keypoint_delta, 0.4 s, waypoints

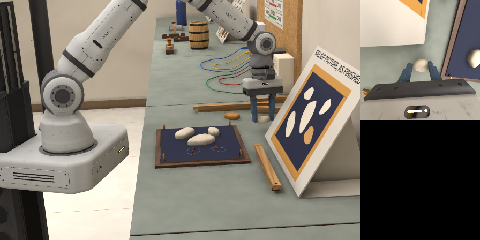R 229 487 1567, 1 100 -6, -98 0 -22, 42. Camera 533, -1 30 96, 100 5 0

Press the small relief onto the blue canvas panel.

R425488482492499520518499483
